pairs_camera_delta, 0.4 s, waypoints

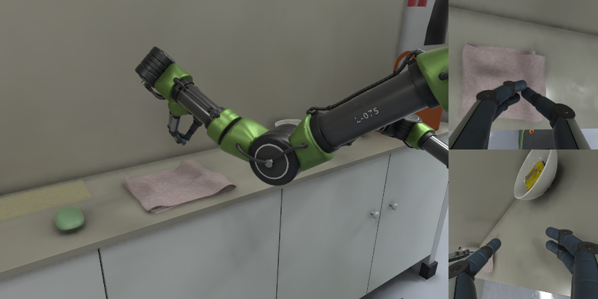R 359 -55 1148, -83 28 49, 55 61 58, 70, tips 0 -44 145, 12 43 147, -12 43 147. L -108 -36 941, -7 76 65, 84 -30 44, 0, tips 0 5 144, 12 -3 146, -12 -12 146. Camera 436, -1 -94 -35

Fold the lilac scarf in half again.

R: position x=+0 y=+0 z=+0 grip=-1 thumb thumb_x=+0 thumb_y=+0 thumb_z=+0 index index_x=+0 index_y=+0 index_z=+0 middle middle_x=+0 middle_y=+0 middle_z=+0 | L: position x=-107 y=+116 z=-28 rotation rx=-8.3 ry=-1.2 rz=+4.1 grip=+63 thumb thumb_x=+0 thumb_y=+35 thumb_z=+1 index index_x=+0 index_y=-37 index_z=+1 middle middle_x=+0 middle_y=-28 middle_z=+1
